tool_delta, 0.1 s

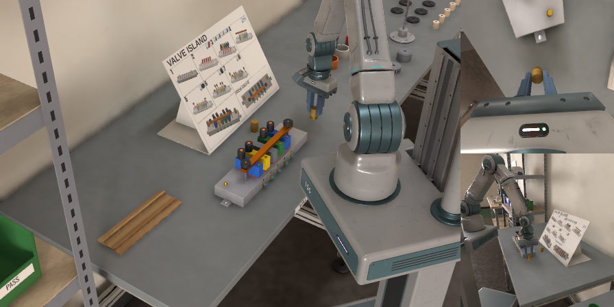R 255 1085 1607, 0 100 1, -72 0 69, 23. Base. Camera 1148, 0 62 79, 100 0 0

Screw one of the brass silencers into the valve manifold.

R534510485500500452490 B500500500
